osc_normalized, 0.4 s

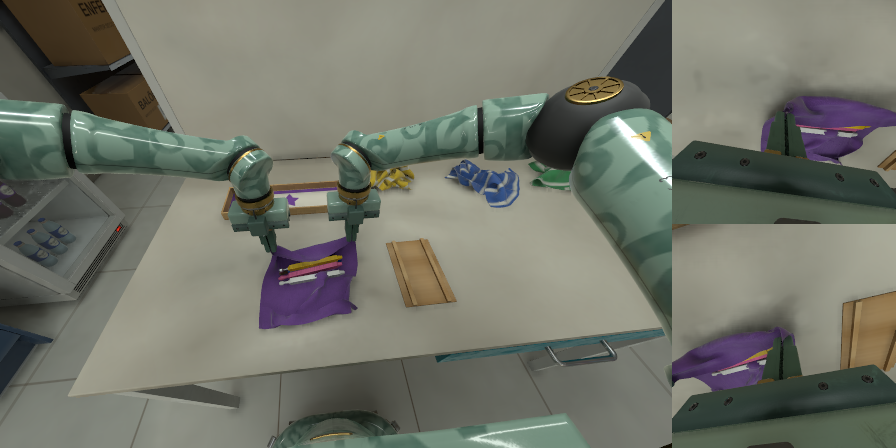R 513 -79 868, -10 0 -100, 1 -100 0, 2. L 493 114 878, -11 0 -99, 0 -100 0, 2. Base. Head -6 49. Camera 169 -8 1310, 66 -6 -75, -10 -100 0

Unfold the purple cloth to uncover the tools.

[0.108, 0.005, -0.045, -0.001, 0.064, 0.000, 0.91, 0.130, 0.005, -0.040, 0.005, 0.035, 0.000, 0.91, 0.000, 0.000, 0.000, 0.000, 0.000]
